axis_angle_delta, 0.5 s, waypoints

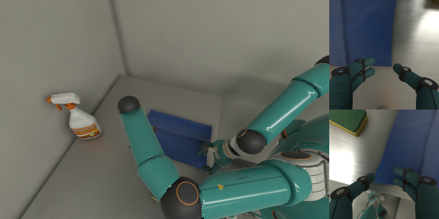R 228 361 974, 28 27 -92, 89 -43 14, 35, tips 0 -26 146, 12 26 147, -12 25 147. L 428 549 973, 4 -4 -100, -69 72 -5, 35, tips 0 26 145, 12 -25 147, -12 -25 146. Camera 81 613 1620, 54 -28 -79, -46 -89 0

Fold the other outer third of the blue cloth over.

right position: -0.2 0.3 -4.6; rotation: 0.15 -0.06 0.99 0.5; thumb: 0.0 0.0 0.0; index: 0.0 0.0 0.1; middle: 0.0 0.0 0.0
left position: -0.4 0.3 -4.5; thumb: 0.0 0.0 0.0; index: 0.0 0.0 0.0; middle: 0.0 0.0 0.0
